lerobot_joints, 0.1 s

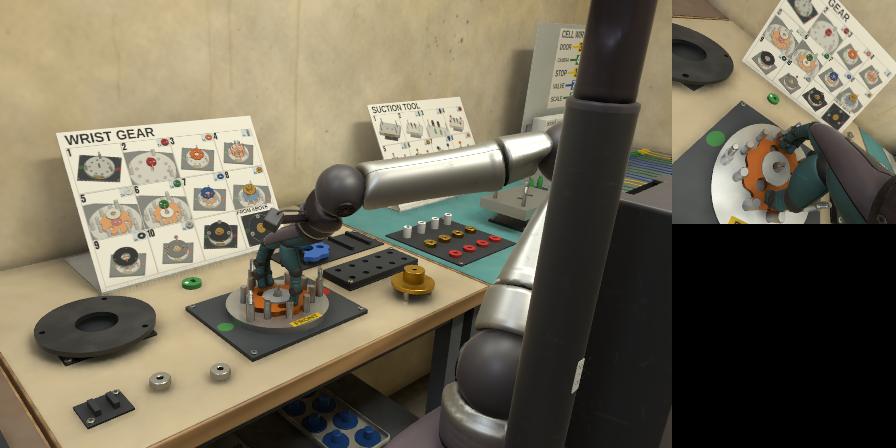R joints 73 45 110 123 -78 59 68, 459 56 895, 4 2 -100, 100 -2 4, 62, tips 15 6 125, 24 84 126, 7 83 125, -10 40 65, -22 39 58. Torso joints 498. Base. Camera -242 604 1338, 68 -65 -34, -68 -73 5
{"j1.pos": 73.5, "j2.pos": 45.1, "j3.pos": 110.1, "j4.pos": 122.9, "j5.pos": -78.4, "j6.pos": 59.0, "j7.pos": 68.0, "grip.pos": 65, "thumb_x.pos": 15.1, "thumb_y.pos": 6.5, "thumb_z.pos": 124.6, "index_x.pos": 24.1, "index_y.pos": 84.1, "index_z.pos": 125.6, "middle_x.pos": 6.6, "middle_y.pos": 83.0, "middle_z.pos": 125.2, "ring_x.pos": -9.6, "ring_y.pos": 39.9, "ring_z.pos": 65.5, "little_x.pos": -21.7, "little_y.pos": 38.8, "little_z.pos": 58.1, "t1.pos": 498.5, "forward.pos": 0.0, "left.pos": 0.0, "turn_left.pos": 0.0}

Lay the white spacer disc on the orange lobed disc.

{"j1.pos": 73.4, "j2.pos": 45.3, "j3.pos": 113.0, "j4.pos": 119.6, "j5.pos": -75.7, "j6.pos": 62.3, "j7.pos": 65.0, "grip.pos": 65, "thumb_x.pos": 14.7, "thumb_y.pos": 8.5, "thumb_z.pos": 124.6, "index_x.pos": 24.1, "index_y.pos": 84.5, "index_z.pos": 125.6, "middle_x.pos": 6.4, "middle_y.pos": 85.4, "middle_z.pos": 125.2, "ring_x.pos": -9.7, "ring_y.pos": 40.1, "ring_z.pos": 65.2, "little_x.pos": -21.0, "little_y.pos": 39.3, "little_z.pos": 59.6, "t1.pos": 498.8, "forward.pos": -0.1, "left.pos": 0.0, "turn_left.pos": 0.0}
